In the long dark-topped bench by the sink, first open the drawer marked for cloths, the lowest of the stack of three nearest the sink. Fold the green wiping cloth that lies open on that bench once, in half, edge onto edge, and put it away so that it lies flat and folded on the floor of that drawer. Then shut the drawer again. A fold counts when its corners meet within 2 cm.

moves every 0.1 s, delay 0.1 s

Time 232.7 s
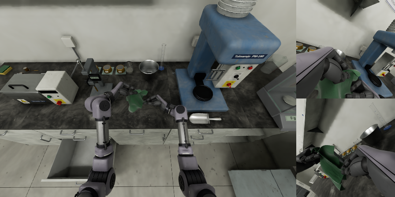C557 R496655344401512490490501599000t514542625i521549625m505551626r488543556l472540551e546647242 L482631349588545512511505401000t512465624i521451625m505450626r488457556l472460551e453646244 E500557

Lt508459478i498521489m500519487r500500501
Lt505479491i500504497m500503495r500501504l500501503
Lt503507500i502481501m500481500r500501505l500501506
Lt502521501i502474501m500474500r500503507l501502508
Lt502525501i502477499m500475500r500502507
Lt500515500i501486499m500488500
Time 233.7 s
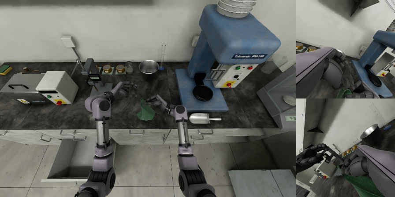C557 R496655344401512490490501599000t513542625i521549625m505551626r488543556l472540551e546647242 L482631349588545512511505401048t515485625i523422626m505422625r489460566l473462559e453646244 E500557

hold
hold
hold
hold
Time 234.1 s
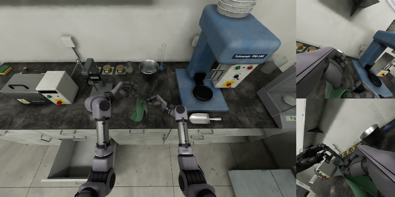C557 R496655344401512490490501599000t513543625i521549625m505551626r488543556l472540551e546647242 L482631349588545512511505401047t515484625i523423625m505422625r489460566l473462559e453646244 E500557

R501497500500500499500 L497499500
R504491500501501495500 L491496499
R506487500501502492500 L486492498
R507485500500502491500 L483491498
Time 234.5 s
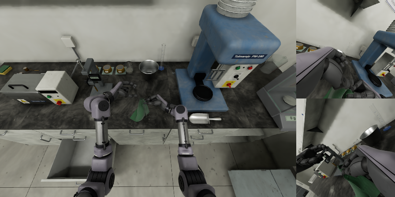C557 R497654344402515490491501600000t513543625i521549625m505551626r488543556l472540551e545647242 L481631348589545512511505401047t515484625i523423625m505422625r489460566l473462559e451646245 E500557

R508485500500502491500t509545472 L483491498
R509485500501502491500 L482491497
R510485500501502490500 L482492496500500501500
R512482500502502488500 L480493495500500502500
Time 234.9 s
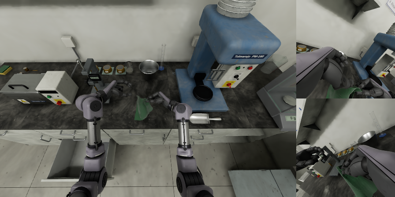C557 R500648344404528494494501600000t513543625i521549625m505551626r488543556l472540551e543647241 L474627347588545512511505401047t515484625i523423625m505422625r489460566l473462559e443646245 E500557

R516480500503501486500 L480495493500500504500
R520479501504501485500 L481498489500501506500
R523478501504502484500 L482501486500501508500
R524478501505502483500 L484504485499500509500
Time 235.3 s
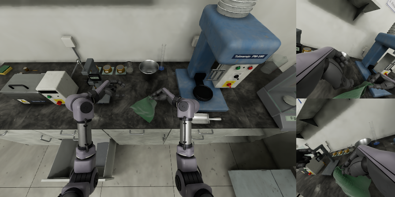C557 R507641344411546498496498600000t513544625i521549625m505551626r488543556l472540551e542646243 L465625344586550512510506401047t515484625i523423625m505422625r489460566l473462559e434646244 E500557

R524477501505502483500 L486505485499500510500
R524478501505501483500 L487506486500501510500
R524477501505501483500 L487506486500501510500
R523478501505502483500 L486506486499500510500
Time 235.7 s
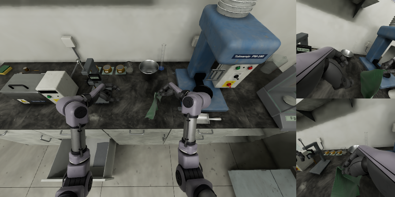C557 R518632345425566504498492600000t513544625i521550625m505552626r488543556l472540551e543643248 L459627338578561511509507401047t515484625i523423625m505422625r489460566l473462559e428647241 E500557

R523478501505502483500m500477485 L487505486499500510500
R522478501504502484500 L488505486500501509500
R522479501504502484500 L490505488500501508500
R518483501504501487500 L492504491500501506500
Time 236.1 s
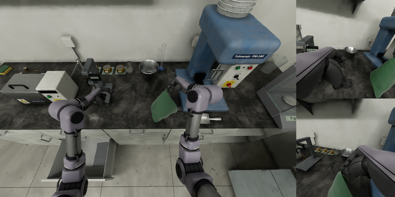C557 R529624345443582511499485599000t513544625i521550625m505552626r488543556l472540551e543639254 L453630332569572511508508401047t515484625i523423625m505422625r489460566l473462559e424647237 E500557

R512488501503500491500 L495502494500500504500
R506495501501500495500 L497501497
hold
hold
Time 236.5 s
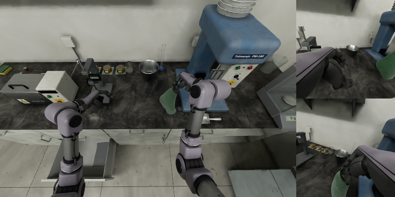C557 R535619346455588515497482598000t513544625i521550625m505552626r488543556l472540551e543636258 L450631329564576511507508401047t515484625i523423625m505422625r489460566l473462559e422648235 E500557

hold
hold
hold
hold
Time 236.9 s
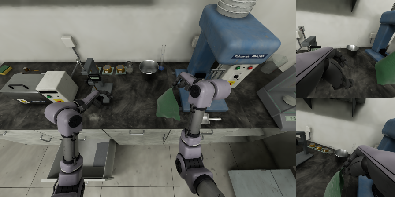C557 R535619346455588515497482598000t513544625i521550625m505552626r488543556l472540551e542636258 L450631329564576511507508401047t515484625i523423625m505422625r489460566l473462559e422648235 E500557

hold
hold
hold
hold
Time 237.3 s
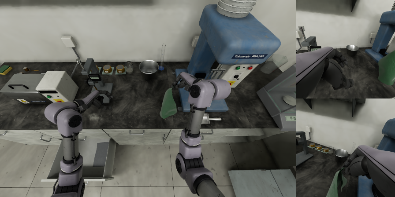C557 R535619346455588515497482598000t513544625i521550625m505552626r488543556l472540551e542636258 L450631329564576511507508401047t515484625i523423625m505422625r489460566l473462559e422648235 E500557

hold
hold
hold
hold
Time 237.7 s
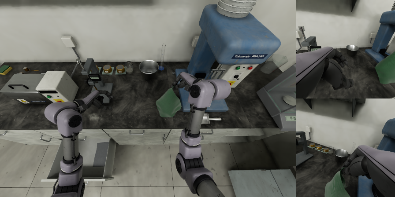C557 R535619346455588515497482598000t513544625i521550625m505552626r488543556l472540551e542636258 L450631329564576511507508401047t515484625i523423625m505422625r489460566l473462559e422648235 E500557

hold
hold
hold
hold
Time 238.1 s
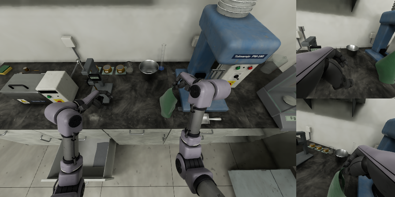C557 R535619346455588515497482598000t513544625i521550625m505552626r488543556l472540551e542636258 L450631329564576511507508401047t515484625i523423625m505422625r489460566l473462559e422648235 E500557

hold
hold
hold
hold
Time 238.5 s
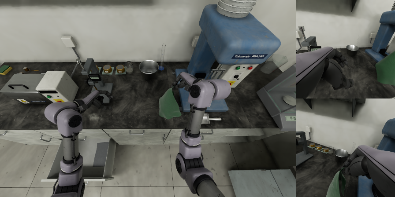C557 R535619346455588515497482598000t513544625i521550625m505552626r488543556l472540551e542636258 L450631329564576511507508401047t515484625i523423625m505422625r489460566l473462559e422648235 E500557

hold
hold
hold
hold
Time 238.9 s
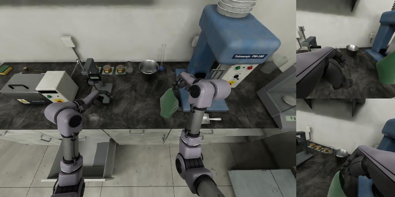C557 R535619346455588515497482598000t513544625i521550625m505552626r488543556l472540551e542636258 L450631329564576511507508401047t515484625i523423625m505422625r489460566l473462559e422648235 E500557

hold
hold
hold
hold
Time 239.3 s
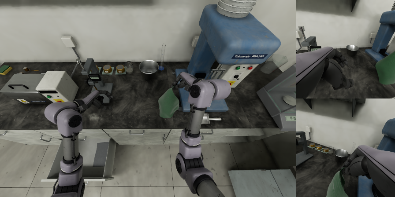C557 R535619346455588515497482598000t513544625i521550625m505552626r488543556l472540551e542636258 L450631329564576511507508401047t515484625i523423625m505422625r489460566l473462559e422648235 E500557

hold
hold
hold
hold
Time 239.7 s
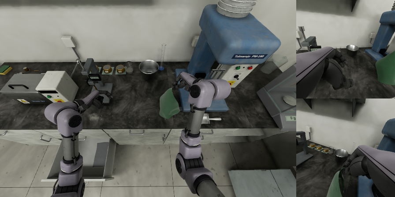C557 R535619346455588515497482598000t513544625i521550625m505552626r488543556l472540551e542636258 L450631329564576511507508401047t515484625i523423625m505422625r489460566l473462559e422648235 E500557

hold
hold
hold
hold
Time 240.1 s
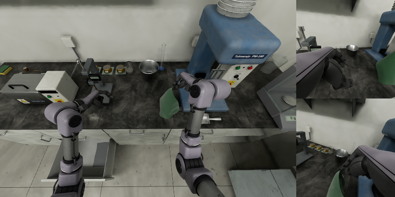C557 R535619346455588515497482598000t513544625i521550625m505552626r488543556l472540551e542636258 L450631329564576511507508401047t515484625i523423625m505422625r489460566l473462559e422648235 E500557

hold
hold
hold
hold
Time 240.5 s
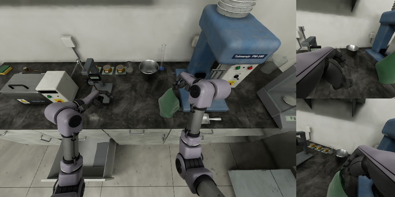C557 R535619346455588515497482598000t513544625i521550625m505552626r488543556l472540551e542636258 L450631329564576511507508401047t515484625i523423625m505422625r489460566l473462559e422648235 E500557

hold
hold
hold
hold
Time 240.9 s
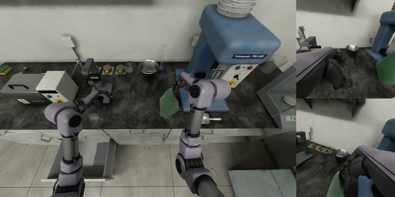C557 R535619346455588515497482598000t513544625i521550625m505552626r488543556l472540551e542636258 L450631329564576511507508401047t515484625i523423625m505422625r489460566l473462559e422648235 E500557

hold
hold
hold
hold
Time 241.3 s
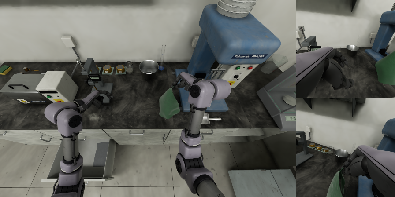C557 R535619346455588515497482598000t513544625i521550625m505552626r488543556l472540551e542636258 L450631329564576511507508401047t515484625i523423625m505422625r489460566l473462559e422648235 E500557

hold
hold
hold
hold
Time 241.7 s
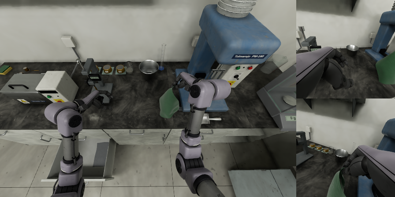C557 R535619346455588515497482598000t513544625i521550625m505552626r488543556l472540551e542636258 L450631329564576511507508401047t515484625i523423625m505422625r489460566l473462559e422648235 E500557

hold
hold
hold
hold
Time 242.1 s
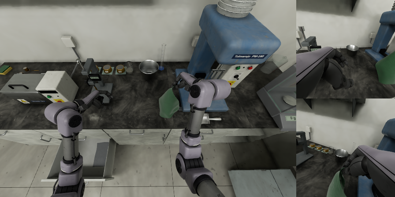C557 R535619346455588515497482598000t513544625i521550625m505552626r488543556l472540551e542636258 L450631329564576511507508401047t515484625i523423625m505422625r489460566l473462559e422648235 E500557

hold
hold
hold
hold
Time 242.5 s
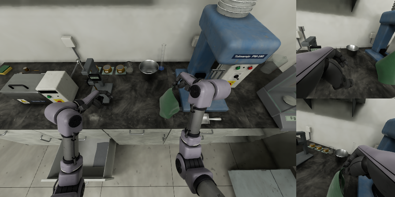C557 R535619346455588515497482598000t513544625i521550625m505552626r488543556l472540551e542636258 L450631329564576511507508401047t515484625i523423625m505422625r489460566l473462559e422648235 E500557

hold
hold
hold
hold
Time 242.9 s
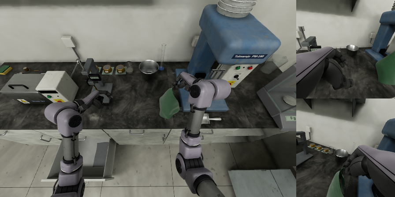C557 R535619346455588515497482598000t513544625i521550625m505552626r488543556l472540551e542636258 L450631329564576511507508401047t515484625i523423625m505422625r489460566l473462559e422648235 E500557

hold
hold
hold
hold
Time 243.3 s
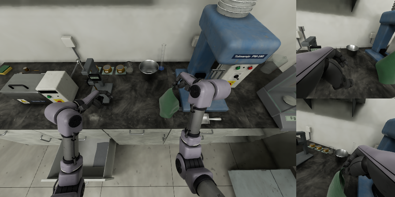C557 R535619346455588515497482598000t513544625i521550625m505552626r488543556l472540551e542636258 L450631329564576511507508401047t515484625i523423625m505422625r489460566l473462559e422648235 E500557

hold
B503501500
B512505501
B526512501
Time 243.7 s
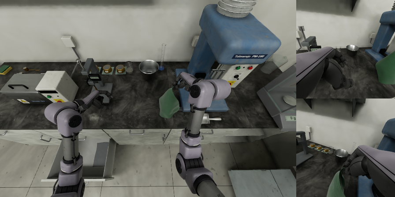C557 R535619345455588515497482598000t513544625i521550625m505552626r488543556l472540551e543636257 L450631329564576510507508401047t515484625i523423625m505422625r489460566l473462559e422647235 E500557

B540518502
B548521502
B547521502
B538517501
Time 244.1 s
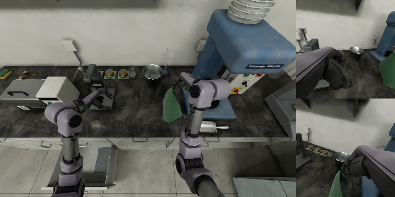C557 R534619346455588515497482598000t513544625i521550625m505552626r488543556l472540551e544636255 L450631330564576511507508401047t515484625i523423625m505422625r489460566l473462559e423648232 E500557

L501502497 B525511501
hold
hold
hold
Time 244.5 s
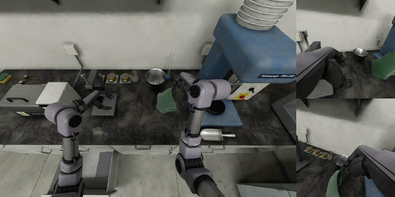C557 R534619346455588515497482598000t513544625i521550625m505552626r488543556l472540551e542636258 L450631330564576511507508401047t515484625i523423625m505422625r489460566l473462559e422648235 E500557

R500500499
hold
hold
hold
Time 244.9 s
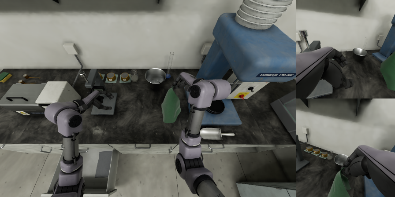C557 R534619346455588515497482598000t513544625i521550625m505552626r488543556l472540551e542636258 L450631329564576511507508401047t515484625i523423625m505422625r489460566l473462559e422648235 E500557

hold
hold
R499500503500498500500
R497500506500496500500
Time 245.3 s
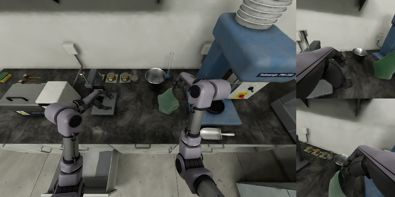C557 R534619346455588515497482598000t513544625i521550625m505552626r488543556l472540551e542636258 L450631329564576511507508401047t515484625i523423625m505422625r489460566l473462559e422648235 E500557

R496500510500493500500
R494500513500491500500
R494500514500491500500
R493500514500491500500
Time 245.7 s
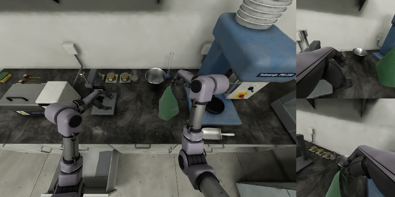C557 R532619350454588510487482597000t513544625i521550625m505552626r488543556l472540551e545634261 L450631329564576511507508401047t515484625i523423625m505422625r489460566l473462559e422648235 E500557

R494500514501490500500
R494500514501490500500
R494500514500490500500
R493500514500491500500
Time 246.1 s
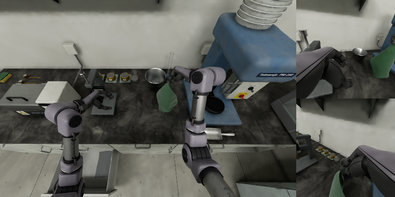C557 R530619356453588503473482595000t513544625i521550625m505552626r488543556l472540551e549630266 L450631329564576511507508401047t515484625i523423625m505422625r489460566l473462559e422648235 E500557

R493500515500491500500
R493500514500490500500
R493499515501490500500
R493500515501491500500
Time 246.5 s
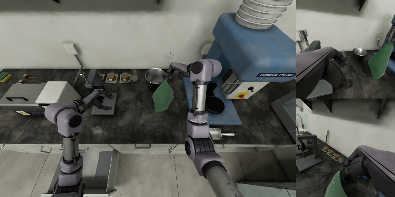C557 R527619361453588496460482590000t513544625i521550625m505552626r488543556l472540551e551623272 L450631329564576511507508401047t515484625i523423625m505422625r489460566l473462559e422648235 E500557

R493500514500491500500
R493500514500490500500
R493500515500490500500
R494500515501491500500
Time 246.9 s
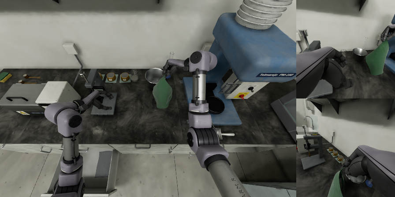C557 R524619367454588490447482583000t513545625i521550625m505552626r488543556l472540551e552614278 L450631329564576511507508401047t515484625i523423625m505422625r489460566l473462559e422648235 E500557

R494500513501491500500
R494500511500492500500
R495500509500494500500
R497500507501496500500
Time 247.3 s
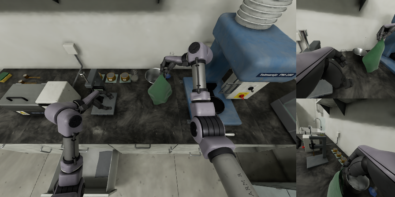C557 R521619372456588484438482576000t513545624i521550625m505551626r488543556l472540551e553602284 L450631329564576511507508401047t515484625i523423625m505422625r489460566l473462559e422648235 E500557

R498500504
R500500501500499500500
R500500500
hold
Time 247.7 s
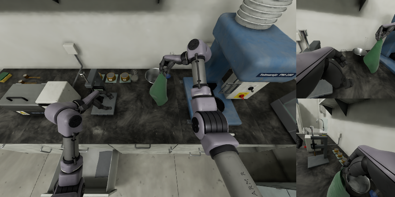C557 R521619374456588483435482574000t513545624i521550625m505551626r488543556l472540551e553597286 L450631329564576511507508401047t515484625i523423625m505422625r489460566l473462559e422648235 E500557

hold
hold
hold
hold
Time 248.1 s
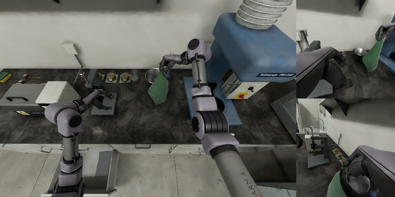C557 R521619374456588483435482574000t513545624i521550625m505551626r488543556l472540551e553596286 L450631329564576511507508401047t515484625i523423625m505422625r489460566l473462559e422648235 E500557

hold
hold
hold
hold
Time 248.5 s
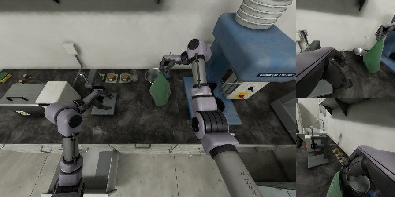C557 R521619374456588483435482574000t513545624i521550625m505551626r488543556l472540551e553596286 L450631329564576511507508401047t515484625i523423625m505422625r489460566l473462559e422648235 E500557

R500514498
R499528495501500499500
R499535487502500499500
R500533481504500500500
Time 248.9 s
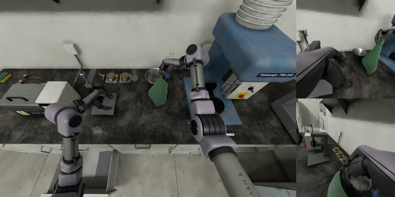C557 R520627372457589484435482574000t513545624i521550625m505551626r488543556l472540551e553600285 L450631329564576510507508401047t515484625i523423625m505422625r489460566l473462559e422648235 E500557

R501531477505500500500
R500528475505500500500
R499528474505500500500
R500528474505500501500
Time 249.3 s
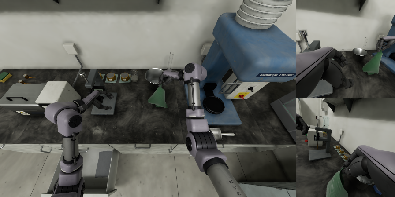C557 R520639363457590490435477573000t513545624i521550625m505551626r488543556l472540551e552619275 L450631329564576510507508401047t515484625i523423625m505422625r489460566l473462559e422648235 E500557

R500528475505500500500
R500528475505499500500
R499527475506499500500
R500528474506500500500
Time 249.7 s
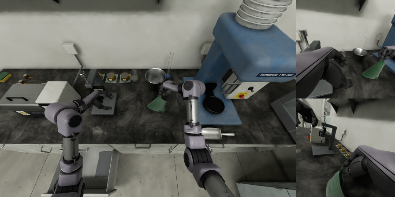C557 R520651352457590497435471570000t513545624i521550625m505551626r488543556l472540551e551634262 L450631329564576510507508401047t515484625i523423625m505422625r489460566l473462559e422648235 E500557

R500528473506500500500
R500528473506500500500
R500526473506500501500
R500526471507499501500
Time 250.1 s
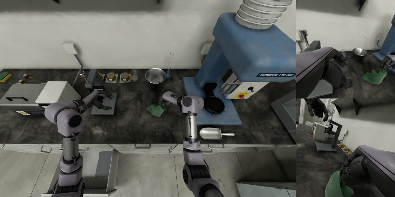C557 R520661343457590505435465568000t513545624i521550625m505552626r488543556l472540551e550644248 L450631329564576510507508401047t515484625i523423625m505422625r489460566l473462559e422647235 E500557

R500525471507499500500
R500525470508500500500
R500523470508500500500
R500523469508500500500
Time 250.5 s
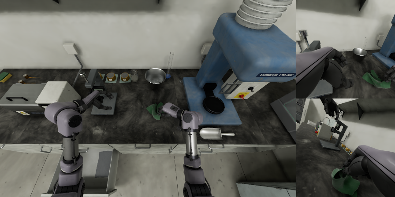C557 R520673329457589516435457563000t513545624i521550625m505551626r488543556l472540551e550652231 L450631329564576510507508401047t515484625i523423625m505422625r489460566l473462559e422648235 E500557

R500523470509500500500
R500524469509500500500
R500524469509499500500
R500523470509499500500
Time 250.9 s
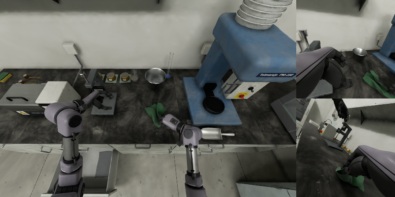C557 R520682317457586527435450557000t513545624i521550625m505551626r488543556l472540551e550655214 L450631329564576510507508401047t515484625i523423625m505422625r489460566l473462559e422647235 E500557

R500521472508500500500
R500518476507500500500
R500512485
Rm500479486
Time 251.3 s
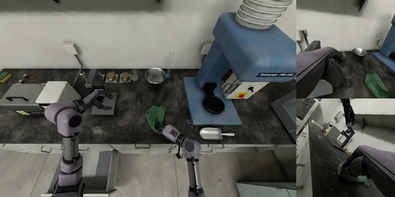C557 R520691306457583536435444551000t512545624i521550625m505550626r488543556l472540551e552656200 L450631329564576510507508401047t515484625i523423625m505422625r489460566l473462559e422647235 E500557

hold
hold
hold
hold
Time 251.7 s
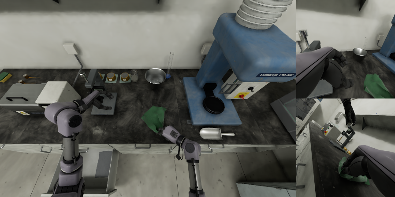C557 R520691306457583536435444551000t512545624i521550625m505550626r488543556l472540551e552656198 L450631329564576511507508401047t515484625i523423625m505422625r489460566l473462559e422648235 E500557

R500500500
hold
Rt509541475i498477488m500481487
Rt506523488i499491496m500493494r500499503l500499502
Rt503493499i501513501m500515500r500499505l501497505
Rt503477501i502523500m500523500r500498508l500499505
Rt502470501i502523500m500522500r500498507l500499505
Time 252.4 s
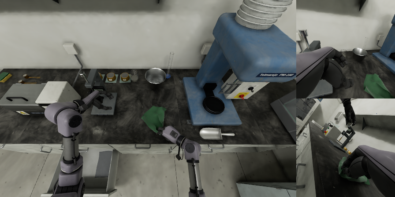C557 R520691306457583536435444551000t512544623i521555626m505558625r488542560l473538554e552656198 L450631329564576511507508401047t515484625i523423625m505422625r489460566l473462559e422648235 E500557

Rt503471500i502520498m500517499l500500504
Rt501489499i501507499m500505500
Rt500499500i500501500m500500501r500500501
Rt500504501m500497501
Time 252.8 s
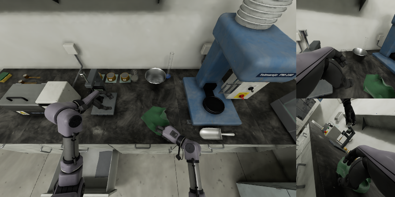C557 R520691306457583536435444551048t516515624i523578625m505578625r489540566l473538559e552656198 L450631329564576511507508401047t515484625i523423625m505422625r489460566l473462559e422648235 E500557

Rm500498500
R500501500t500502500i500499500
R500505500
hold
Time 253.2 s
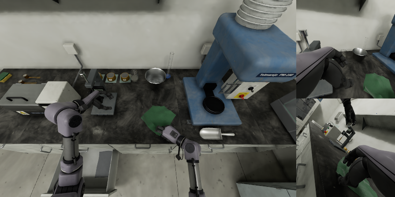C557 R520691306457583536435444551042t515518625i523576625m505575625r489540566l473538559e552656198 L450631329564576511507508401047t515484625i523423625m505422625r489460566l473462559e422648235 E500557

R503496497
R505487495
R507481494
R508478493
